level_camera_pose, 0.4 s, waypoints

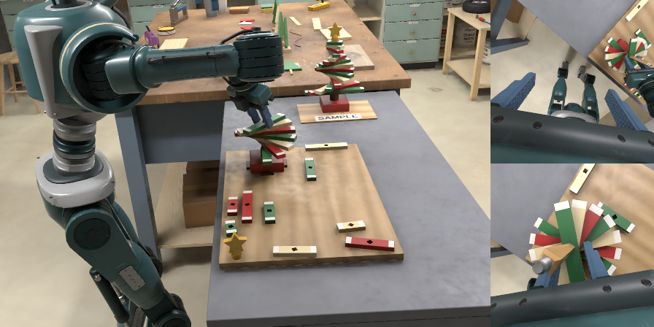R 9 551 1281, 29 91 29, 71 0 -71, 36. L -125 278 1481, 0 100 0, 44 0 -90, 110. Base. Camera 708, -3 47 88, 100 7 0
R502638570529591529571500429036 L469569620500600500544500410110 B500500500

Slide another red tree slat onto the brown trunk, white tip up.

R498631556523592531579500439036
